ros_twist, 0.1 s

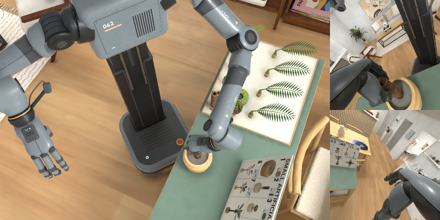R 424 -361 556, 0 0 -100, 100 0 0, 96, tips 17 -13 122, 29 106 123, 6 107 125, -18 107 121. L 481 68 175, 0 -2 -100, 60 80 -2, 25, tips 17 -25 123, 25 -67 124, 6 -65 124, -13 -42 57. Base. Camera 867 -142 1417, -43 12 -89, 42 90 -8

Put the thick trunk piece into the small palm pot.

right_twist: {linear: {x: 0.000, y: 0.000, z: 0.000}, angular: {x: 0.00, y: 0.00, z: 0.00}}
right_gripper: {position: 0.096}
right_thumb: {thumb_x: 0.000, thumb_y: 0.000, thumb_z: 0.000}
right_index: {index_x: 0.000, index_y: 0.000, index_z: 0.000}
right_middle: {middle_x: 0.000, middle_y: 0.000, middle_z: 0.000}
right_ring: {ring_x: 0.000, ring_y: 0.000, ring_z: 0.000}
left_twist: {linear: {x: -0.002, y: 0.000, z: -0.009}, angular: {x: 0.00, y: 0.00, z: 0.00}}
left_gripper: {position: 0.011}
left_thumb: {thumb_x: -0.032, thumb_y: 0.182, thumb_z: 0.048}
left_index: {index_x: 0.010, index_y: -0.095, index_z: 0.029}
left_middle: {middle_x: 0.000, middle_y: -0.070, middle_z: 0.029}
left_ring: {ring_x: 0.000, ring_y: 0.000, ring_z: 0.000}
cmd_vel: {linear: {x: 0.000, y: 0.000}, angular: {z: 0.00}}
